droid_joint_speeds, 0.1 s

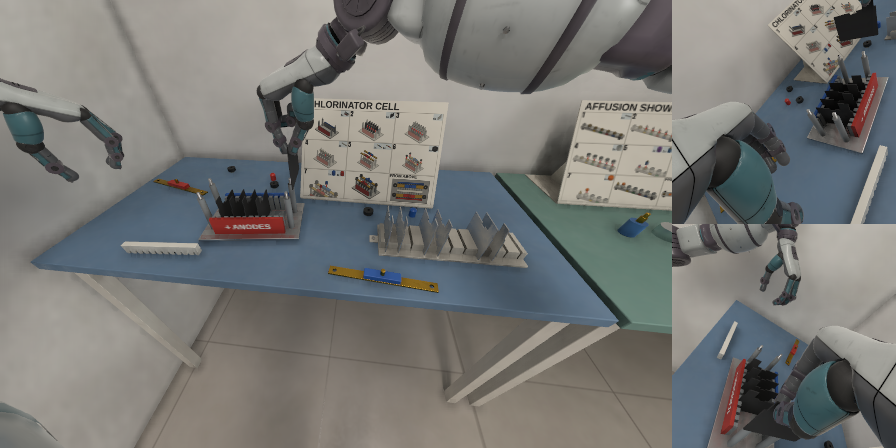R joints 143 14 -88 93 117 -51 -20, 634 283 244, 4 15 -99, -11 98 14, 0, tips 21 51 152, 25 66 154, 9 56 78. L joints 22 66 62 110 88 -104 -12, 470 661 207, 0 0 -100, -97 26 0, 50, tips 22 -23 153, 30 -93 154, 6 -93 154. Torso joints 279. Camera 257 31 416, 71 28 -65, 37 -93 0

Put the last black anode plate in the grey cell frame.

[0.05, -0.30, 0.01, -0.19, -0.04, 0.07, 0.05, 1.00, 0.000, 0.000, 0.000, 0.000, 0.000, 0.000, 0.000, 0.000, 0.000, 0.02, 0.03, 0.03, 0.00, 0.03, -0.02, 0.02, 0.58, 0.000, 0.000, 0.000, 0.000, 0.000, 0.000, 0.000, 0.000, 0.000, -0.019]
